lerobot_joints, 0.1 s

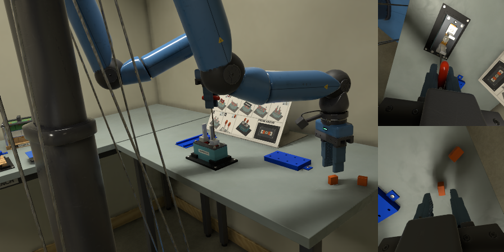R joints 27 8 76 0 -84 6, 435 -394 858, 0 0 -100, -54 -84 0, 34. L joints -36 6 105 0 -112 131, 395 -10 1011, 0 0 -100, 99 10 0, 16. Torso joints 843. Base. Camera -410 -699 1238, 68 68 -27, 68 -72 -10
{"right_j1.pos": 26.7, "right_j2.pos": 7.6, "right_j3.pos": 76.2, "right_j4.pos": 0.1, "right_j5.pos": -83.7, "right_j6.pos": 6.3, "right_grip.pos": 36, "left_j1.pos": -35.6, "left_j2.pos": 6.5, "left_j3.pos": 105.4, "left_j4.pos": 0.1, "left_j5.pos": -111.5, "left_j6.pos": 131.5, "left_grip.pos": 17, "t1.pos": 842.8, "forward.pos": 0.0, "left.pos": 0.0, "turn_left.pos": 0.0}

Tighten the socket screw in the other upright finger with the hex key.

{"right_j1.pos": 26.7, "right_j2.pos": 7.6, "right_j3.pos": 76.2, "right_j4.pos": 0.1, "right_j5.pos": -83.7, "right_j6.pos": 6.3, "right_grip.pos": 36, "left_j1.pos": -35.6, "left_j2.pos": 6.5, "left_j3.pos": 105.3, "left_j4.pos": 0.1, "left_j5.pos": -111.5, "left_j6.pos": 128.0, "left_grip.pos": 9, "t1.pos": 842.8, "forward.pos": 0.0, "left.pos": 0.0, "turn_left.pos": 0.0}
